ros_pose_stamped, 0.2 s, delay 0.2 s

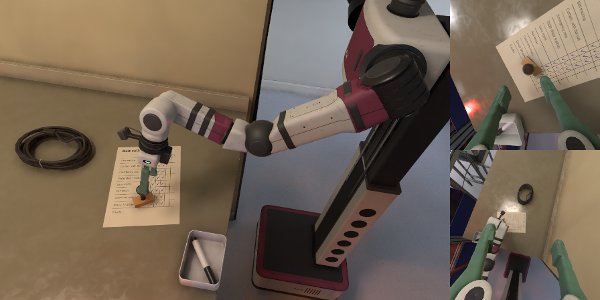R 514 58 638, 50 10 -86, 4 -99 -9, 100. L 589 280 121, 18 18 -97, 2 -98 -17, 55. Camera 346 746 812, 6 -66 -75, -99 -16 6
right_pose: {position: {x: 0.5139, y: 0.0581, z: 0.6378}, orientation: {x: -0.964, y: -0.008, z: -0.261, w: 0.050}}
right_gripper: {position: 0.1000}
left_pose: {position: {x: 0.5885, y: 0.2803, z: 0.1210}, orientation: {x: -0.992, y: -0.004, z: -0.092, w: 0.088}}
left_gripper: {position: 0.0553}

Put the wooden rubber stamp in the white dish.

right_pose: {position: {x: 0.5129, y: 0.0591, z: 0.6380}, orientation: {x: -0.964, y: -0.008, z: -0.260, w: 0.050}}
left_pose: {position: {x: 0.6041, y: 0.2679, z: 0.1209}, orientation: {x: -0.989, y: -0.046, z: -0.097, w: 0.099}}
